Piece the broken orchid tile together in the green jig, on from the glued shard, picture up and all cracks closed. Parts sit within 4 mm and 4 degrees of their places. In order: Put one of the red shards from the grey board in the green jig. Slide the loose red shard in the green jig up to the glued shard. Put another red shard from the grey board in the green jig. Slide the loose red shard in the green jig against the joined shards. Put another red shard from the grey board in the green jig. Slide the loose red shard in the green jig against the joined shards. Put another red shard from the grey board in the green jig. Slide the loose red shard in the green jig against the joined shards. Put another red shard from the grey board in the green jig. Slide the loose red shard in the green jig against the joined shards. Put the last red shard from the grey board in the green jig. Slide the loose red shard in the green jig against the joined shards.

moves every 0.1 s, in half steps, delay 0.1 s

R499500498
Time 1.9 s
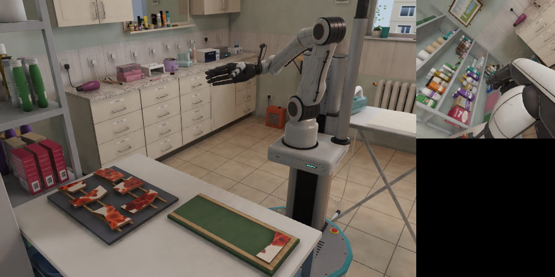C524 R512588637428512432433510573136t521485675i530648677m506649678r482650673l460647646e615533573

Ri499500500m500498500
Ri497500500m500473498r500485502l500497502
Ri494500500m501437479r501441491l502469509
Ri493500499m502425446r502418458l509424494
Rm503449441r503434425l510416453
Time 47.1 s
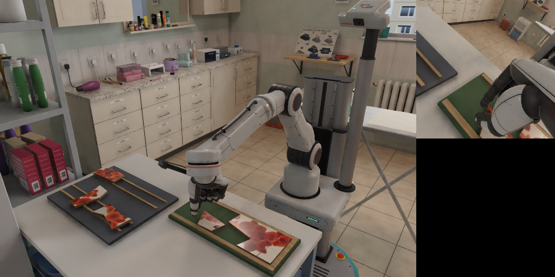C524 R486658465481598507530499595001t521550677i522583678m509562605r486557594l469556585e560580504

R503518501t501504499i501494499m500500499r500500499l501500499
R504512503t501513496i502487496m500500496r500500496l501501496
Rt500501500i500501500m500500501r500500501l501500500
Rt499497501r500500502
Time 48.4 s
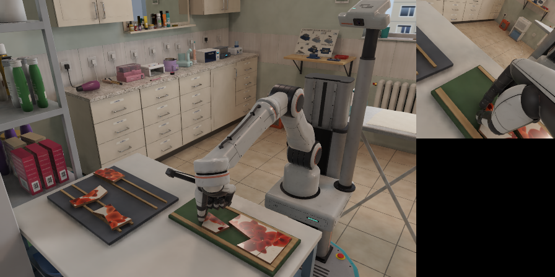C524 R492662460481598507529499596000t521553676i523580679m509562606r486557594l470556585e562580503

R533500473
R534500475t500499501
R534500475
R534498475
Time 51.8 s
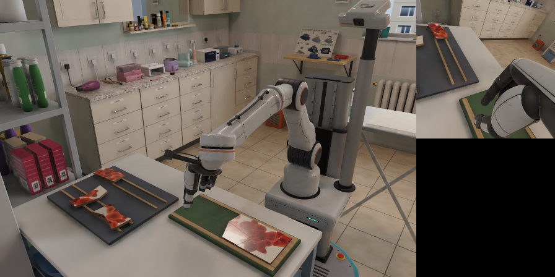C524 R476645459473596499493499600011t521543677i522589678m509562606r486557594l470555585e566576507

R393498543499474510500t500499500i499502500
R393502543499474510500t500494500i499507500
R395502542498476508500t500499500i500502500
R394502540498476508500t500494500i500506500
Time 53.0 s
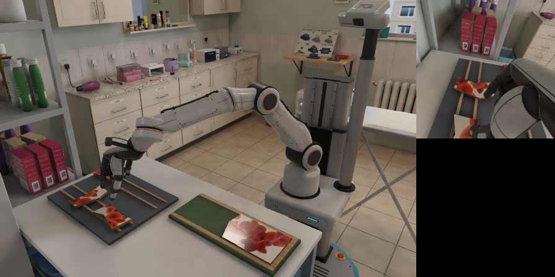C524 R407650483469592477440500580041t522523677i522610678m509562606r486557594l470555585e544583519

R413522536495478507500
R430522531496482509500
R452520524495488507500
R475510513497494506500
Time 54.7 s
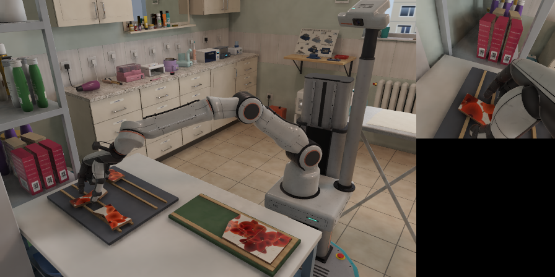C524 R387660490470590468427500568041t522523677i522610678m509562606r486557594l470556585e532593524

R503516501t500502500i500498500
R503508501
hold
Rt499500500
Rt499503500i499496500
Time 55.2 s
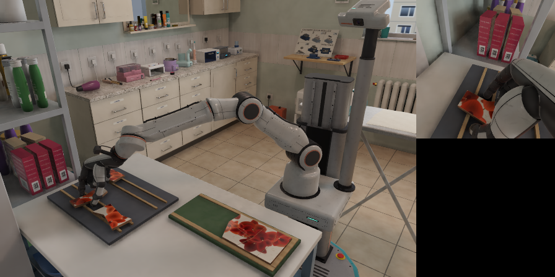C524 R387662490470590468427499568039t522525677i522609678m509562606r486557594l470556585e531593524

Rt499509500i499491500
Rt499513500i500487500
Rt499512500i500488500
Rt500509498i501489498m500500498r500500498l500500499
Rt501517496i503481495m500499495r500500496l500500496
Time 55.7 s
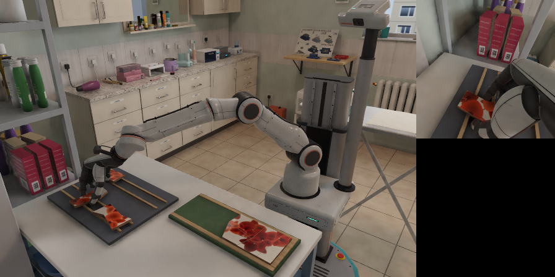C524 R387662490470590468427499568025t522534677i521600679m509562606r486557594l470556585e531593524

Rt502524493i504474492r500500496l501500496
Ri503476493m500500495r500500496l501501496
R503498501t501525493i502475493m500500495r500500496l501501496
R505490502m500500495r500500496
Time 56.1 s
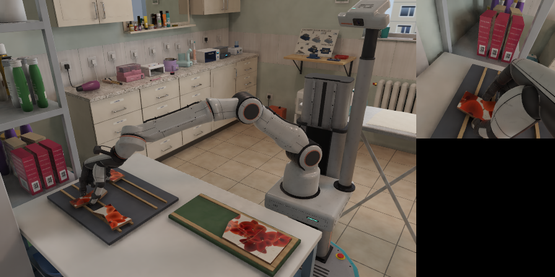C524 R387663490470590468427500568022t522535676i522597678m509561600r486557589l470556580e531593524

R520474498m500500496r500501496l500501497
R534456495500496500500t503525494m500500496r500501496l500501497
R552452490501480502500i504475493m500500496r499501496l500501497
R563464486500464500500
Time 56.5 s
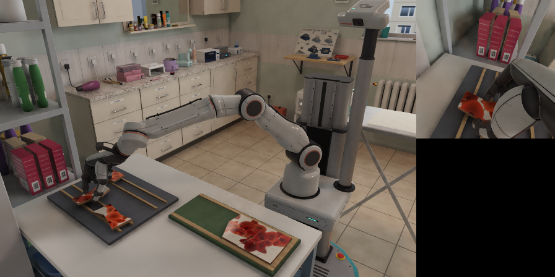C524 R391658490470590468426500567022t521535676i521597678m509561594r486558584l470558576e535589525

R567470486497456499500m500501497r499502498l500501498
R564472488497454499500
R559478491498454501500m500502498r500502498l500501498
R552486492499456498500
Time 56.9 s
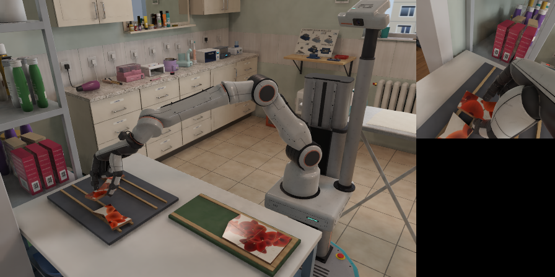C524 R405652486481590460409499542023t521535676i521597678m509562590r486559581l469559573e547578531

R552492490499456498500
R552492487497456499500
R552492487496456500500
R555492488496454497500
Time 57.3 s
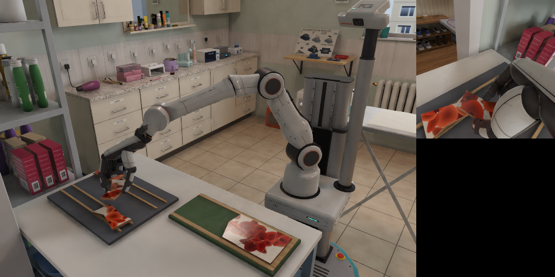C524 R419650483496590456400499507023t521536676i521597678m509563589r486560579l469559572e553573536

R560490490496450497500
R561492487497448499500
R561492482497446499500
R559492479496446497500
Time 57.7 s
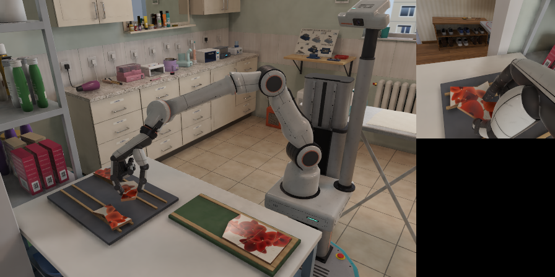C524 R431649481510590457403499475023t521536676i521597678m509563589r486560579l469559572e554572538

R557494483496446497500
R559496483495446496500
R561496482495446496500
R561498482498446496500
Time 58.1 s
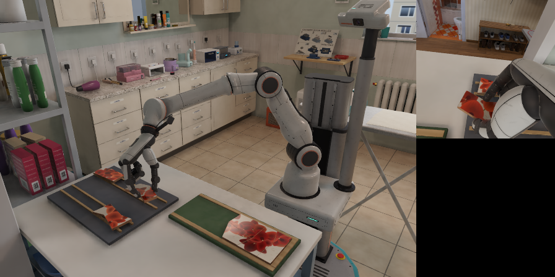C524 R445648477527589463421499439023t521536676i521597678m509563589r486560579l469559572e551574539

R563498481498446496500
R565498481498446496500
R562498480498446496500
R559500479499446494500
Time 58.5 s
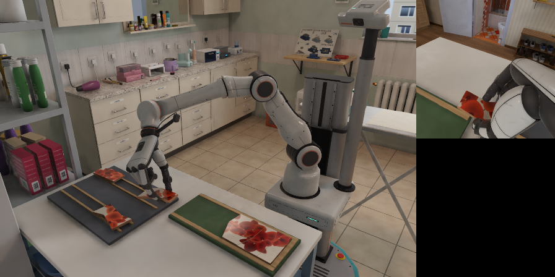C524 R459648474539589476450499413023t521536676i521597678m509563589r486560579l469559572e546577537

R561502478499446494500
R561504478500446496500
R561506478500446496500
R559506479500446496500
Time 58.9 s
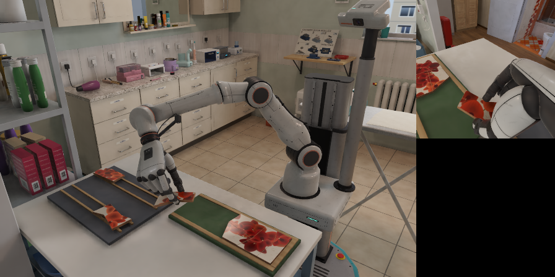C524 R472649471547588494488499401023t521536676i521597678m509563589r486560579l469559572e541582532

R562504480500446496500
R561504478502446495500
R560508476502448495500
R560514476502446495500
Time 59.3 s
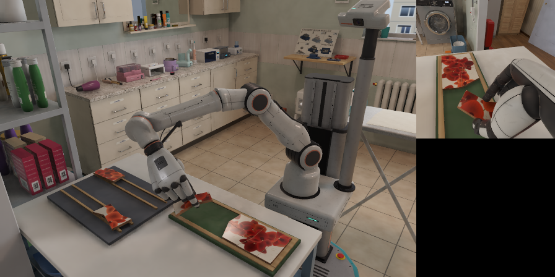C524 R485651468546588513528499404023t521536676i521597678m509563589r486560579l469559572e538586525

R556514478503446496500
R553516480503448496500
R548516483503452496500
R539520488503460496500
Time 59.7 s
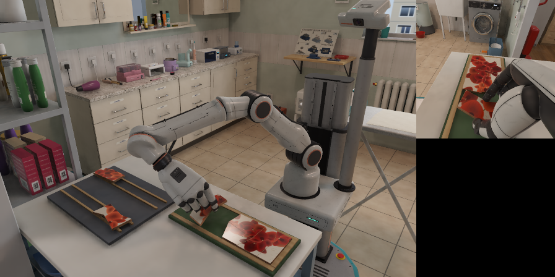C524 R497654464538587531563500423023t521536676i521597678m509563589r486560579l469559572e539589515

R530524493503472496500
R519518497501486497500
hold
hold
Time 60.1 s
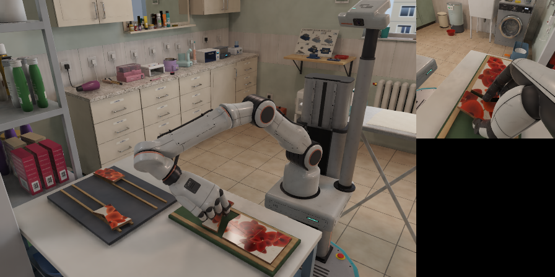C524 R503659463531587539579500439023t521536676i521597678m509563589r486560579l469559572e540591510

hold
hold
R501500502
hold
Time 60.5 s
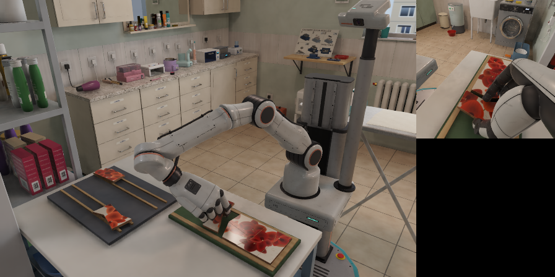C524 R503659463531586539579499439023t521536676i521597678m509563589r486560579l469559572e540591509

hold
R501498502
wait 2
R501498506493502504500
R501498511489506508500
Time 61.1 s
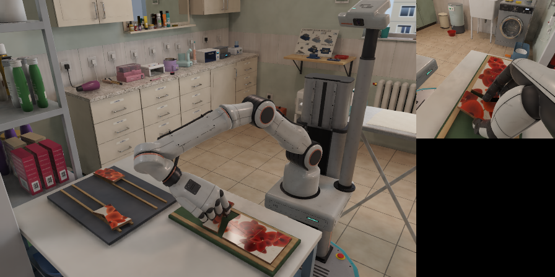C524 R503659463531587539579499438023t521536676i521597678m509563589r486560579l469559572e540592509

R503496510485510510500
R504498507485510510500
R502502504
R501506502
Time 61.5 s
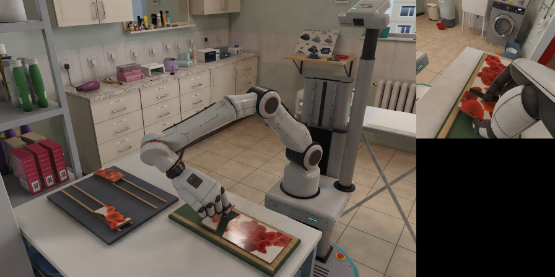C524 R503660464527592529575498434023t521536676i521597678m509563589r486560579l469559572e544585515

R501510502
R501508502
R496504497
R494500494
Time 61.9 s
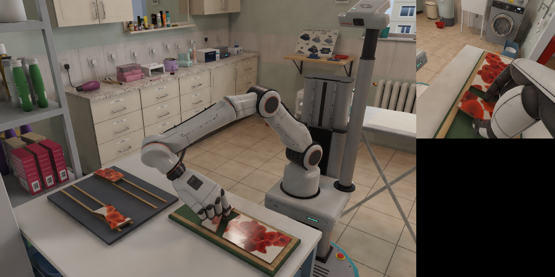C524 R503662464527592528575498434023t521536676i521597678m509563589r486560579l469559572e544584515

R498500496
Rt503519495i503482495r500501500
R501500502t501506499i501494499
Rt500499500i500501500r500499500
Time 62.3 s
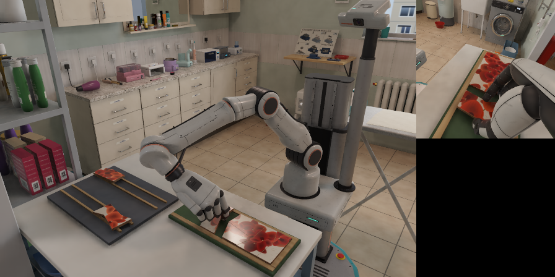C524 R502662463527592528575498434023t522536676i521597678m509563589r486560579l469559572e544585515

Rt499499500r500499500
Rt499498500i500501500
Rt499497500i500501500
Rt499494500i500505500m500499503r500500502l500499502
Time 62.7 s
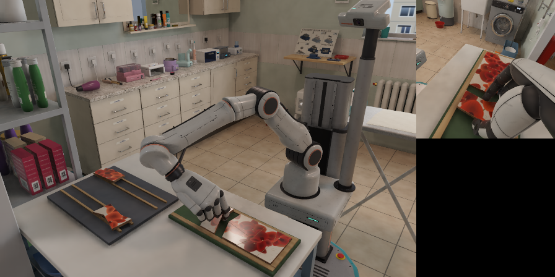C524 R502662463527592528575498434026t522534676i521600678m509563589r486560580l469559572e544585515

Rt499492500m500499508r500499503l501496504
Rt499493500m500499508r500498508l500499506
Rt499495500m499500509r500499506l501499504
Rm499500508r500499503l501499507
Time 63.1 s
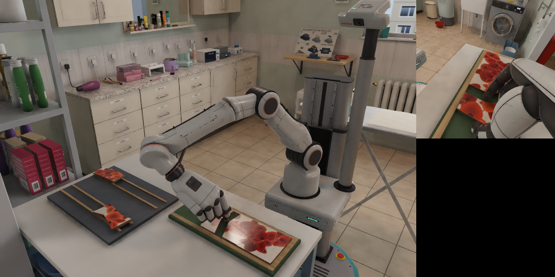C524 R502662463527592528575498434034t521528676i521605678m509562597r486558586l469557577e544585515

Rm500500506r500500503
R501498502l501499505
R497494504492500493500m500500502r499500503
R497492506485500485500t500499501r499500503
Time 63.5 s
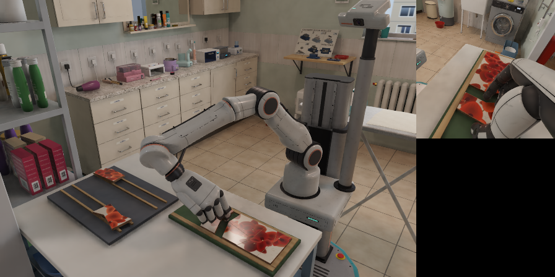C524 R502662463528592528575497434036t521526676i521605678m509562604r486558590l470555584e544585515

R497492504484502484500t500502501r500500503
R504494498488502486500
R515498490492500490500t500503500
R524498485t500503500
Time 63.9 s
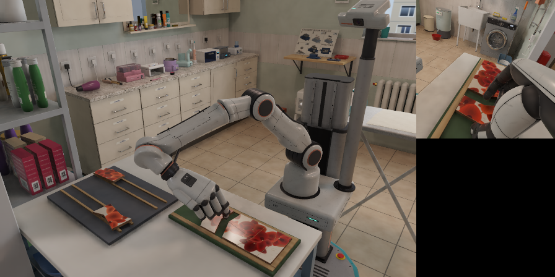C524 R502661463537591518573483434036t521526677i521605678m509561605r486557593l470555585e540588516

R530498479t500503499
R530498479
R523500483t499502499
R514500488
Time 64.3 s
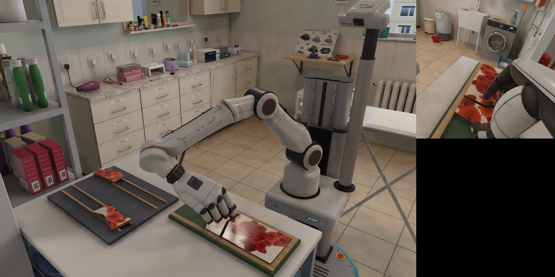C524 R508661459538591518574482435033t522529676i521605678m509561605r486557593l470555585e543586515

R507500496500500500500
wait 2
Rt499502500
hold
R497494504
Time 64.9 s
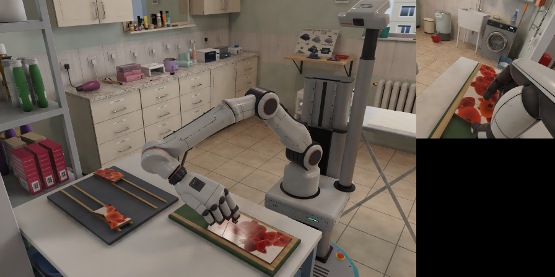C524 R509661458538591518574482435034t521528676i521605678m509561605r486557593l470555585e543586514

R493486508
R487474509500506500500t500501500
R481464506500514500500t500497500i500502499
R472462506502528499500t500491500i500507499
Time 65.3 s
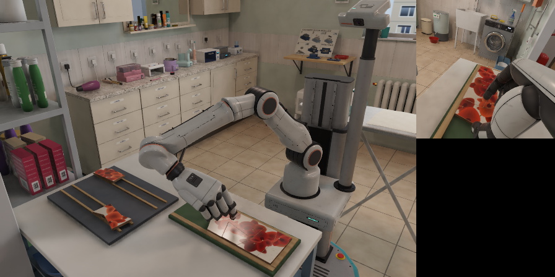C524 R506657459539591517571482432033t521529676i521605678m509561605r486557593l470555585e543586515

R464466509503542501500t500497500i500502500
R455468509503552501500t501494500i500505500
R450472509503556501500t501497500i500502500
R448478513502558504500t500492500i500508500
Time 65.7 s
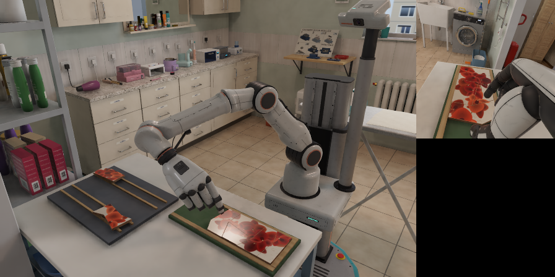C524 R497650459543590506545484412043t521522676i521611678m509562605r486557593l470555585e544583522

R446480514502558504500t500498500i500501500
R445482512501558502500t500495500i500505500
R444484510501558502500t500499500i500501500
R446486509503558501500t500493500i500507500
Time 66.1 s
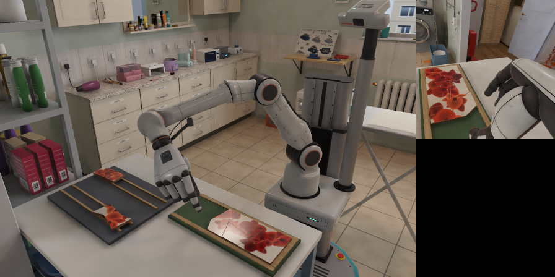C524 R485646460543590490504487401051t521516676i521616678m509562605r486557593l470555585e547578529

R444486510504560503500t500498500i500502500
R442490511502558504500t500494500i500506500
R442492511501558502500t500498500i500501500
R444496510501558502500t500493500i500506500
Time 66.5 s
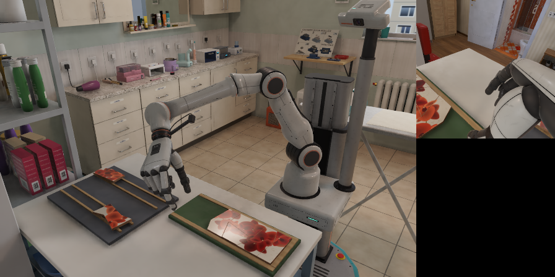C524 R472644461537590475462490408059t521511677i521622678m509562605r486557593l470555585e554573534

R445498507501558502500t500498500i500502500
R446498509503560501500t500494500i500506500
R445498512503558501500t500498500i500502500
R444500510501558502500t500493500i500507500
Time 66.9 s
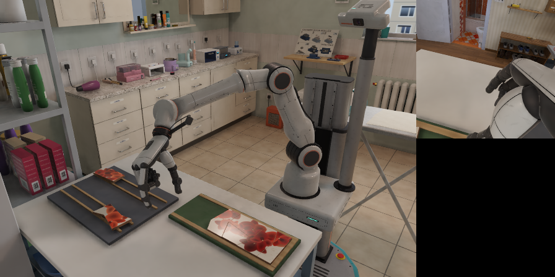C524 R459644462525589463426493433067t521506677i521627678m509562605r486557593l470555585e560570537

R445502507501558502500t500489500i500511500
R448502506503558501500t500485500i500511501
R451502506502554499500t500485499i500512499
R455502506501548502500i500509498
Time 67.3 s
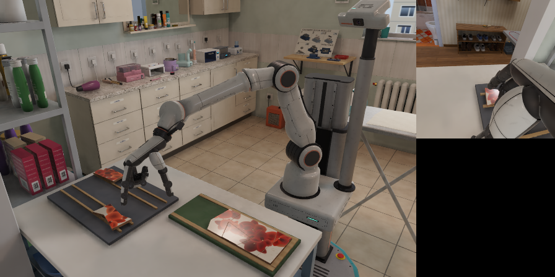C524 R445644464510589456405496470090t521490677i521641678m509562605r486557593l470555585e565568536

R462502505501542502500
R468502504501538502500
R468504504501538502500
R467506502500538500500i501501500
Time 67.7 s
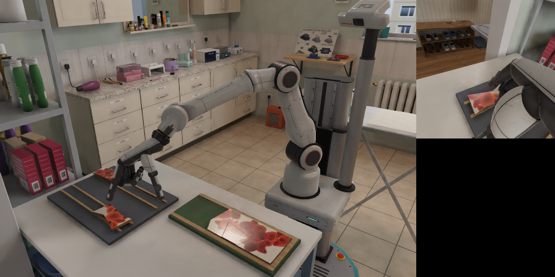C524 R436645465497589454400497501098t521485675i521647677m509562605r486557593l470555585e565568534

R466506500500538500500
R468508499500538500500
R468510499500540500500
R465510499500542500500
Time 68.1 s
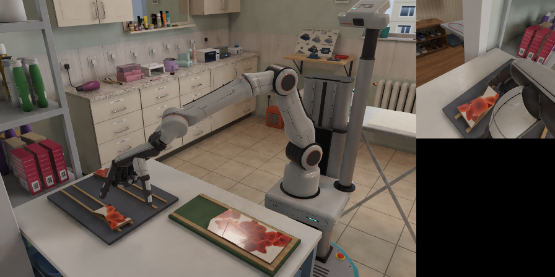C524 R427647465485588456404499530099t521485675i522648676m509562605r486557593l470555585e562570531

R465516499500546500500
R464522501500548500500
R472530499501538502500
R481534499501524502500
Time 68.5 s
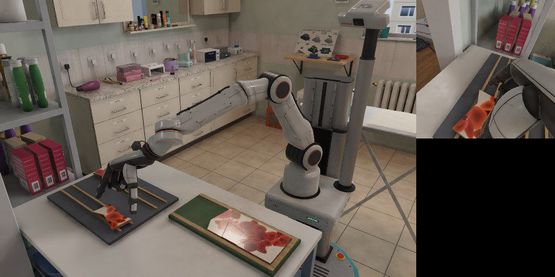C524 R419652466472588462420500559099t521485675i522648676m509562605r486557593l470555585e555574524

R490522499501512502500
R498506501
hold
hold
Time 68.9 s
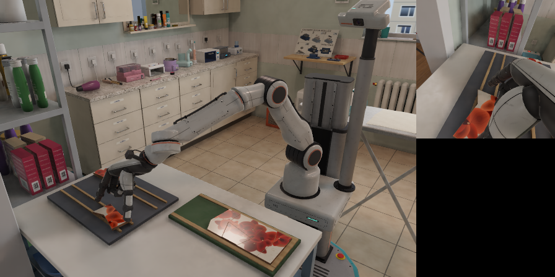C524 R416656466469588465425500566099t521485675i522648676m509562605r486557593l470555585e552577520

hold
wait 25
R501512502
R500526500
R500532500
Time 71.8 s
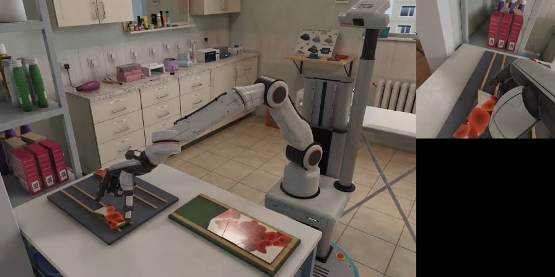C524 R416657466469588465425499566099t521485675i522648676m509562605r486557593l470555585e552578520

R500524500t500501500
R500516500
R500508500
hold
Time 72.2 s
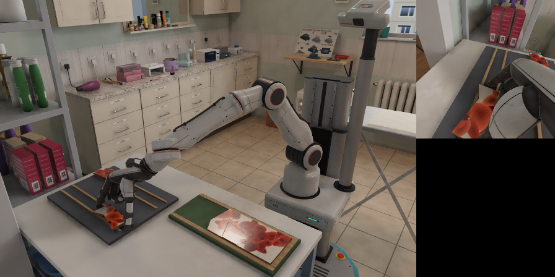C524 R416663465469588465424499566098t521486675i522648676m509562605r486557593l470555585e550579519

R503498501
Rt500509502i499498501
Rt500511502i499493502
Rt500509501i500489501
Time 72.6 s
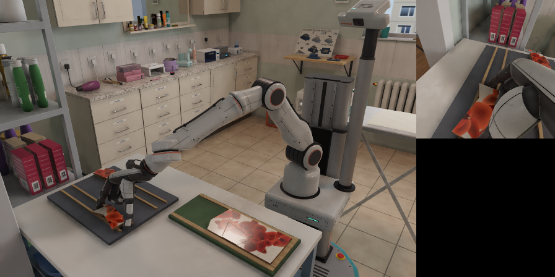C524 R416663465469588465425499566092t521490676i521646677m509562605r486557593l470555585e550579519

Rt500503500i500490500
Rt500509502i500495501m500500498r500500499l500501499
Rt500520503i500487504m500500495r500500496l500501497
Rt501529503i501479505l501500496
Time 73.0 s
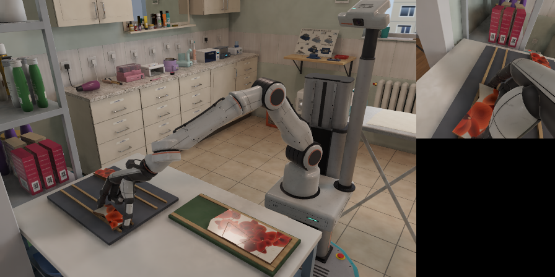C524 R416663465469588465425500566085t522494677i521639678m509562604r486558592l470556584e550579519

Rt500526502i501477504m500500495r500500496l501501496
Rt500526502i501475504m500500496r500500496l501501496
Rm500500496r500500496l501501497
Rm500500496r499501496l500501497
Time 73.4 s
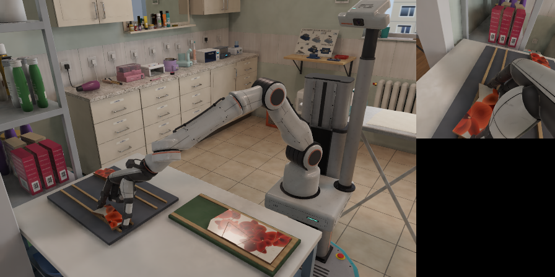C524 R416663465469588465425499566083t522496677i522639679m509562597r486557587l470557578e550579519

R500500500t500526501m500500496r499501496l500501497
R500494500m500500496r500501496l500501497
R502488499m500501496r500501497l500501497
R508478507500492500500
